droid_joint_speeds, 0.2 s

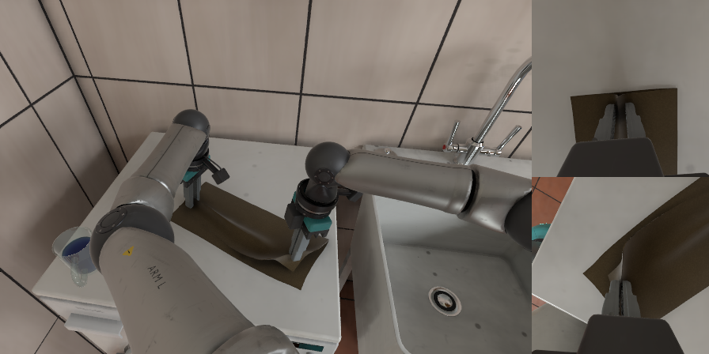R joints 77 -12 -90 67 83 -81 -37, 356 195 41, -7 13 -99, 91 42 -1, 3. L joints 59 51 -55 57 59 -85 70, 481 456 17, 6 17 -98, 93 -36 -1, 13. Torso joints 258. Camera 30 215 553, 72 10 -69, 14 -99 1

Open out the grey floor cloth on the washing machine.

[0.00, 0.00, 0.00, 0.00, 0.00, 0.00, 0.00, 0.94, 0.02, 0.00, 0.00, -0.02, 0.00, -0.01, -0.02, 0.84, 0.000]
